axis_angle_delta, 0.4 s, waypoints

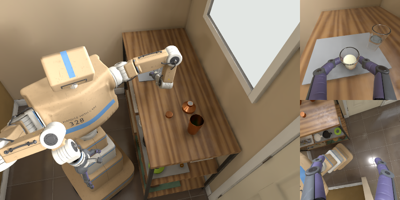R 385 -127 1216, 11 28 -95, 70 -71 -13, 126, tips 0 -74 146, 0 74 147. L -46 640 927, -65 48 -59, 60 80 0, 38, tips 0 27 146, 0 -27 147. Base. Camera 748 -218 2182, -41 42 -81, 65 76 7

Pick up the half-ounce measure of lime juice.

right position: 0.0 0.0 0.0; rotation: 0.19 -0.98 -0.05 0.1
left position: 0.0 0.0 0.0; gripper: 2.0; thumb: 0.0 -1.5 -0.5; index: 0.0 2.2 -0.7
base: 0.0 0.0 0.0
